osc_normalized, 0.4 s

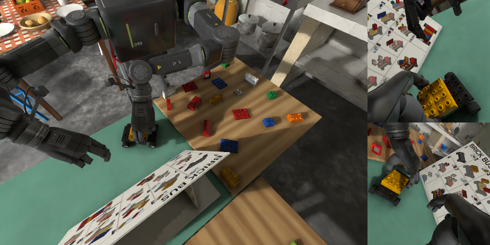R 511 -330 110, 0 0 -100, 54 84 0, 83, tips 15 -2 124, 24 96 126, 6 96 125, -10 40 66, -21 39 60. L 464 -163 40, 0 1 -100, -89 45 0, 57, tips 15 -10 124, 24 -82 125, 6 -82 125, -10 -43 56, -22 -42 51. Base. Camera 814 -164 592, -49 23 -84, 43 90 -1

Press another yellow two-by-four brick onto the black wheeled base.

[0.000, 0.000, 0.000, 0.000, 0.000, 0.000, -0.75, 0.000, 0.000, 0.000, 0.000, 0.000, 0.000, 0.000, 0.000, 0.000, 0.000, 0.000, 0.000, 0.000, 0.000, 0.000, 0.000, 0.001, 0.075, -0.010, -0.014, -0.003, 0.12, 0.000, 0.000, 0.000, 0.000, 0.000, 0.000, 0.000, 0.000, 0.000, 0.000, 0.000, 0.000, 0.000, 0.000, 0.000, 0.000, 0.000, 0.000]
